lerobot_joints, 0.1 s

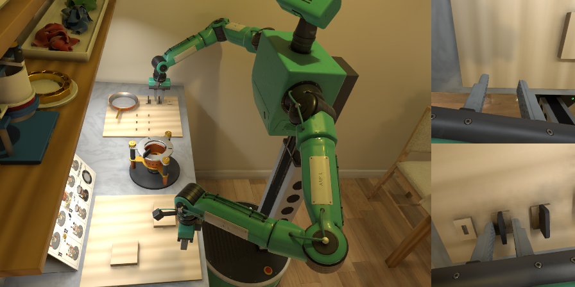R joints 50 70 -77 91 76 -65 -69, 508 -513 34, 0 0 -100, 100 1 0, 26. L joints 31 72 -52 115 67 -80 30, 445 408 101, 0 1 -100, -17 -99 -1, 42. Torso joints 800. Base. Camera 562 965 1015, -21 -73 -65, -98 15 14
{"right_j1.pos": 49.8, "right_j2.pos": 70.5, "right_j3.pos": -77.3, "right_j4.pos": 90.9, "right_j5.pos": 75.8, "right_j6.pos": -64.9, "right_j7.pos": -68.6, "right_grip.pos": 23, "left_j1.pos": 30.6, "left_j2.pos": 71.8, "left_j3.pos": -51.9, "left_j4.pos": 115.5, "left_j5.pos": 66.7, "left_j6.pos": -79.6, "left_j7.pos": 30.2, "left_grip.pos": 38, "t1.pos": 799.7, "forward.pos": 0.0, "left.pos": 0.0, "turn_left.pos": 0.0}

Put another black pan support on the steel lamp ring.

{"right_j1.pos": 49.6, "right_j2.pos": 70.3, "right_j3.pos": -77.3, "right_j4.pos": 90.8, "right_j5.pos": 75.7, "right_j6.pos": -64.7, "right_j7.pos": -68.5, "right_grip.pos": 23, "left_j1.pos": 30.6, "left_j2.pos": 71.8, "left_j3.pos": -51.9, "left_j4.pos": 115.5, "left_j5.pos": 66.7, "left_j6.pos": -79.6, "left_j7.pos": 30.2, "left_grip.pos": 38, "t1.pos": 799.7, "forward.pos": 0.0, "left.pos": 0.0, "turn_left.pos": 0.0}
